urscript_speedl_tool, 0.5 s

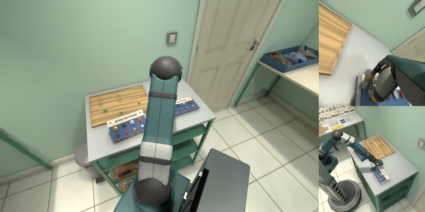R 59 718 718, 0 100 0, 15 0 99, 4, tips 18 33 106, 18 59 108, 6 45 63. Base. Head -60 46. Camera 748, 0 72 70, 100 0 0

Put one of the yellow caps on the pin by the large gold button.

speedl(in_tool([0.000, -0.001, 0.014, 0.00, 0.00, 0.00]), a=5)
rq_move(255)
set_thumb([0.000, 0.000, 0.000])
set_index([0.000, 0.000, 0.000])
set_middle([0.000, 0.000, 0.000])
set_base([0.000, 0.000, 0.000])
set_head([0.00, 0.00])
